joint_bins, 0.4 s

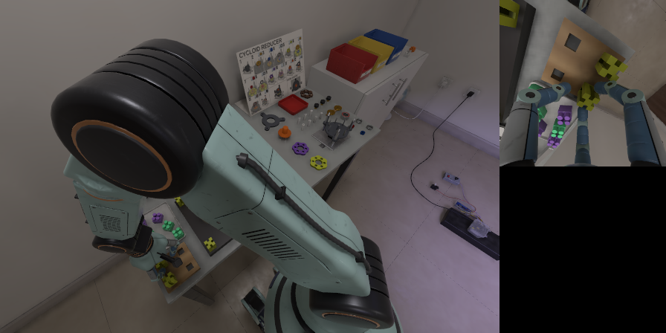R joints -39 30 118 -12 26 -40, 309 273 48, 0 0 -100, 0 100 0, 42, tips 0 -29 146, 25 14 147, -25 14 147. Torso joints 270. Base. Camera 30 164 710, 46 -38 -80, -63 -78 0

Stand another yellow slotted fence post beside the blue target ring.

128 128 128 128 128 128 35 128 137 128 119 123 128 136 123 128 128 128 128 128
